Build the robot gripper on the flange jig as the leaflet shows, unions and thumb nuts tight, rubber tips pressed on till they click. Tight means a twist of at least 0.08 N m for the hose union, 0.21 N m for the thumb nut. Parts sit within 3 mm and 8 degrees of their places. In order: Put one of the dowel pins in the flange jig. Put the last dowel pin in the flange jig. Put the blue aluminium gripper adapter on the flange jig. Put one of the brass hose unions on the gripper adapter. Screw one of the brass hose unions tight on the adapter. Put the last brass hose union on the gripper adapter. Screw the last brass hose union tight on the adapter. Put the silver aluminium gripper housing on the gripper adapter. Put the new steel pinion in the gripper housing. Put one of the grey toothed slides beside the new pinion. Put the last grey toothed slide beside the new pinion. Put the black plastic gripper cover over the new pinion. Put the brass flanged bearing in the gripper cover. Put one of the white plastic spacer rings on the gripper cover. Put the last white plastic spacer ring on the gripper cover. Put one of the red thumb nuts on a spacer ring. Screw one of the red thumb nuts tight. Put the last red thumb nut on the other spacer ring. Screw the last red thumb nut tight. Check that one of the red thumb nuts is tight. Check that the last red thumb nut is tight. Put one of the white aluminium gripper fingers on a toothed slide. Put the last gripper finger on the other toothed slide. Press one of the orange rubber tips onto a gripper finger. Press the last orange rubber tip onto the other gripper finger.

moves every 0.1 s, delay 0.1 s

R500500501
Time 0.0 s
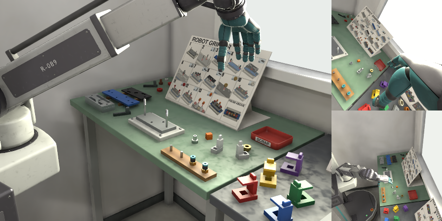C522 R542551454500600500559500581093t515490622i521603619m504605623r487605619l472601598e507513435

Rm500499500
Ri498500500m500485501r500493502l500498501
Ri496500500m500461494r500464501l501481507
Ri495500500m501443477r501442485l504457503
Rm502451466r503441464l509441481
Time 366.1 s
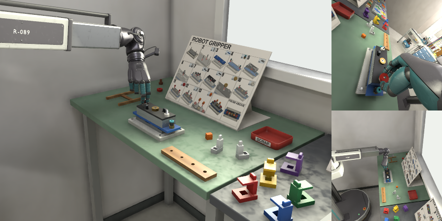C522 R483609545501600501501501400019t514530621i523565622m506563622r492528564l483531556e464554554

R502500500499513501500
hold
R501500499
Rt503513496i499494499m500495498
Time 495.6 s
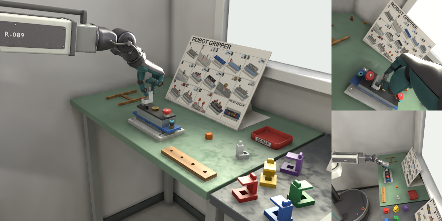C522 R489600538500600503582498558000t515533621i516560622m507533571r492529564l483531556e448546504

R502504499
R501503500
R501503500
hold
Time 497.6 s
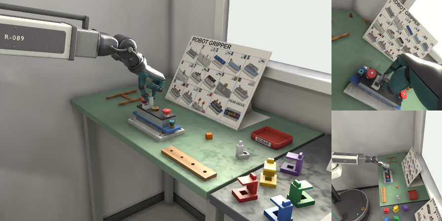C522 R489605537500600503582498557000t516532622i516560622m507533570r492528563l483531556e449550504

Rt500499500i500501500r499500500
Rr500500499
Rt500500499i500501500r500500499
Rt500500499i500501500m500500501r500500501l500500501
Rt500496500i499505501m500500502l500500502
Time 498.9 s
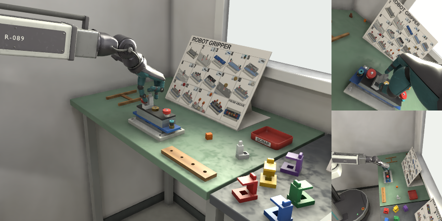C522 R489604538500600503582498557013t515525622i515570623m506535584r491531577l482531567e448549504

R501482501l500501504
R501486501
R500493501
hold
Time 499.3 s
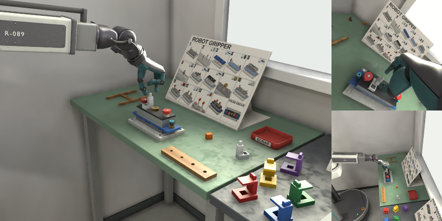C522 R489597538500600503582498557013t515525622i515570623m506536586r491531579l482532570e448544504

hold
hold
R510501493500501500500
R521502484500502500500
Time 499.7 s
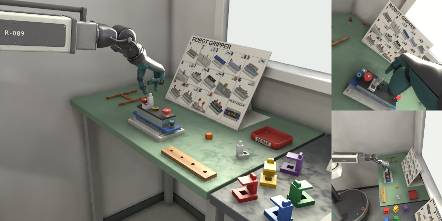C522 R491597536500600503582498557013t515525622i515570623m506536587r491531579l482532570e449544503

R531503475500503501500
R538504469500504500500
R543503464499506500500
R545502461499507500500
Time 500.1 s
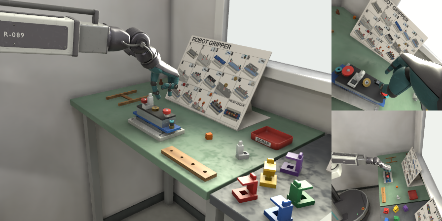C522 R506599523500600503586499552013t515525622i515570623m506536587r491531579l482532570e462545494

R546502461499508500500
R547501462499509499500
R547502462499509499500
R547503460499509500500
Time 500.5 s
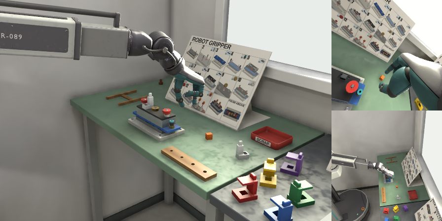C522 R528600504500600502592499539013t515525622i515570623m506536587r491531579l482532570e478546483

R548504459498508500500
R547504460498508499500
R545504463499507499500
R541505468499506499500
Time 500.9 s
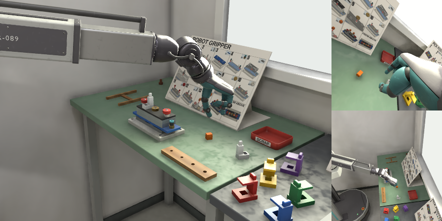C522 R545601489499600501595500530013t515525622i515570623m506536587r491531579l482532570e496548472

R536509472499505499500
R529513477499504500500
R519517485499503500500
R509518493
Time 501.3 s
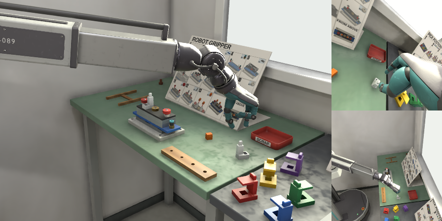C522 R558607479499600501597501525013t515525622i515570623m506536587r491531579l482532570e508552465

R502512498
R500504500
hold
hold
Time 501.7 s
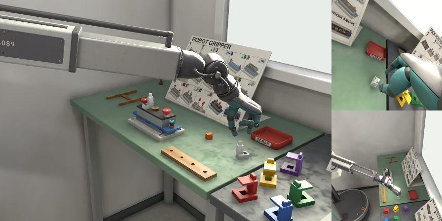C522 R558610478499600500597500524013t515525622i515570623m506536587r491531579l482532570e508555464

R499511501
R498521502500501499500
R499524501
R500521500
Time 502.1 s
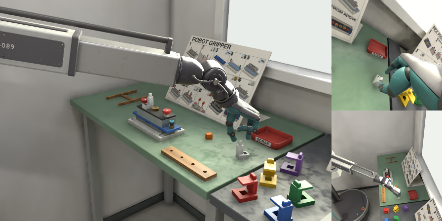C522 R558618478500600500597500523013t515525622i515570623m506536587r491531579l482532570e507561465

R500518499
R500512500
R500506501
hold
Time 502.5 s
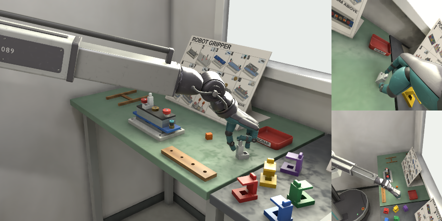C522 R558622478500600500597500523013t515525622i515570623m506536587r491531579l482532570e508566464

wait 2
Rt500504500i500499500
Rt500506500i500497500
Rt500506500
Rt500505500i500497500
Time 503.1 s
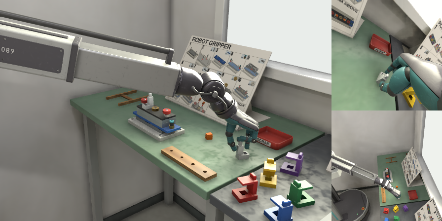C522 R558622478500600500597500523006t515531622i515568623m506536587r491531579l482532570e508566464

Rt500505500i500497500
Rt500505500i500496500
Rt499504499i500496499
Rt500501499i500499500
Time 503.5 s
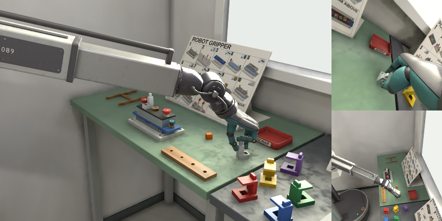C522 R558622478500600500597500523001t515535623i515565623m506536587r491531579l482532570e507566464

Rt501506497i501493499m500500499r500500498l500500499
Rt502512495i502487497m500498496r500499496l501499497
Rt502515494i503484496l501499496
Rm500498496r500499496l502499496
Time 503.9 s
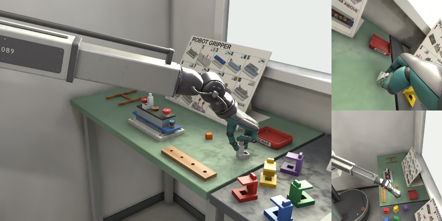C522 R558622478500600500597500523000t515536621i516563622m506535583r492530575l483531566e508566464

Rm500498496r500499496l501499496
Rm501499496r500499496l501499496
Rm501499496r500499496l501499496
Rm500499496r500499496l501500496
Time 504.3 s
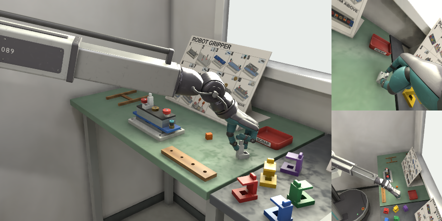C522 R558622478500600500597500523000t515536621i517563622m507533578r492529571l484530561e508566464

Rm500499496r500499496
R500497500i501486496m500499496r500499496
R500491501m500499496r500499496l500500498
R500487501
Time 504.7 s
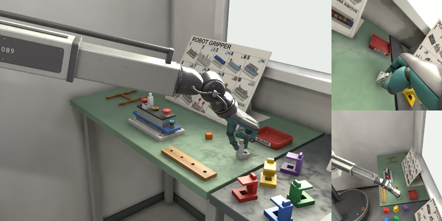C522 R558620478500600500597500523000t515536621i516564622m507532573r492528567l484530558e507565464

R499485502m500500497r500500497l500501499
R500487501500499501500
R500493501
Rm500501499r500501498
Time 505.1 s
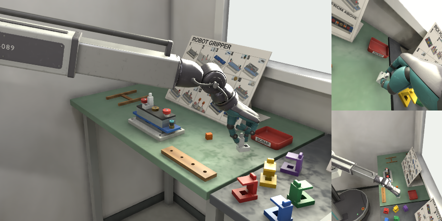C522 R558616478500600500597500524000t515536621i516564622m507532571r492528566l484531557e508560464

hold
hold
R496490504
R490480508499498499500
R479477516499496499500
